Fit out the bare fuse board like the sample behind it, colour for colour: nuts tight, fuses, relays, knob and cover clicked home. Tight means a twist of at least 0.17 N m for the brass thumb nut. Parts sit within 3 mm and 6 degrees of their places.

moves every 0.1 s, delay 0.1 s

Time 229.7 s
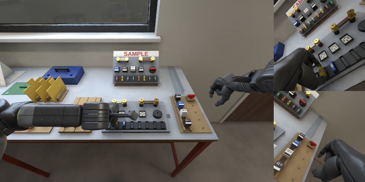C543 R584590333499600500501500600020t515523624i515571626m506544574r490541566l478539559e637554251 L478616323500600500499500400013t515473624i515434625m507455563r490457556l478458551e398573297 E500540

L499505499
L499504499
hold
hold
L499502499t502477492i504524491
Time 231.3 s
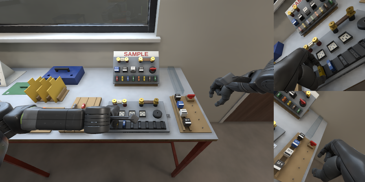C543 R584590333499600500501500600020t515523624i515571626m506544574r490541566l478539559e637554252 L478620324500600502499502400012t515472624i515435625m507455563r490457556l478458551e398576297 E500540

hold
L499501500499500500500
hold
hold
L499501499t504466487i506532486
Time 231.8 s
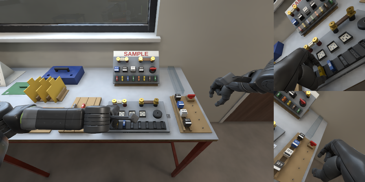C543 R584590333499600500501500600020t515523624i515571626m506544574r490541566l478539559e637554251 L478619323500600501499501400013t515473624i515435625m507455563r490457556l478458551e399576297 E500540

Lt502483495i503516495
L499499500t500501500i500501500
L499490500i500499500
L496480501t500501500i500499500
L482475508t500501500i500498500
L466479516t500503500i500497500m500500501
L454488523t500504500i500496500m500501505r500501502l500502504
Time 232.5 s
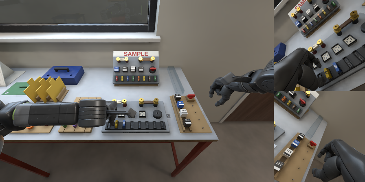C543 R584590333499600500501500600020t515523624i515571626m506544574r490541566l478539559e637554251 L472612326500600501499501400017t515476624i515432625m507455563r490457556l478458551e393571293 E500540

L449494527m500502507r500502506l500501503e463485465
L448498528t500501500m499502508r500502504l501502506
L447499527m499500506r500502506l501501504
L448499526500500500500m500499504r500501505l501501504
L448499525m500500502l500500502
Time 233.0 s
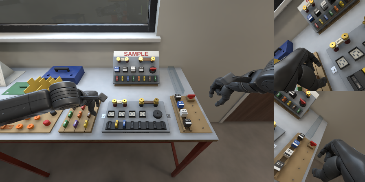C543 R584590333500600500501500600020t515523624i515571626m506544574r490541566l478539559e637554251 L448611339500600500499500400021t515478624i515429625m506457573r490460563l479461558e378566277 E500540

L448498527m500500502l500500502
L452499526r500500501
L466505520r500500501
L481512511
L494515504
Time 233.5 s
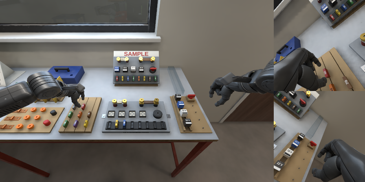C543 R584590333500600500501500600020t515523624i515571626m506544574r490541566l478539559e638554251 L430613349500600500499500400021t515478624i515429625m506457574r490460566l479461560e373565268 E500540

L499513501
L501507500
hold
hold
hold
hold
